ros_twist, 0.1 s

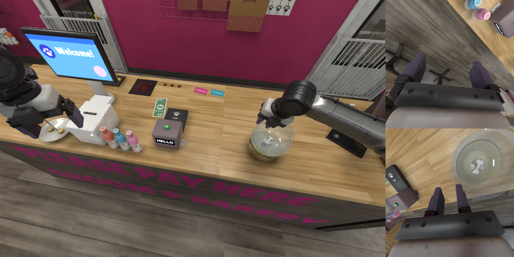R 496 -403 222, 32 -3 -95, -67 -72 -20, 27. L 581 230 357, 0 0 -100, 0 -100 0, 94. Camera 230 -24 679, 56 -19 -80, -32 -95 0

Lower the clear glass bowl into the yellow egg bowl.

right_twist: {linear: {x: -0.040, y: 0.206, z: 0.061}, angular: {x: -0.07, y: 0.16, z: 0.35}}
right_gripper: {position: 0.059}
left_twist: {linear: {x: 0.000, y: 0.000, z: 0.000}, angular: {x: 0.00, y: 0.00, z: 0.00}}
left_gripper: {position: 0.094}
